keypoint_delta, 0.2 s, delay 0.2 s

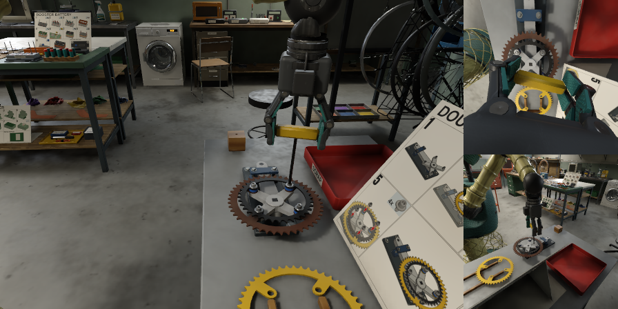R 122 241 508, 0 100 0, 98 0 -20, 79. Base. Camera 1312, 0 48 87, 100 0 0

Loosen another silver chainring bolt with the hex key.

R496503509538499548461499453 B500500500
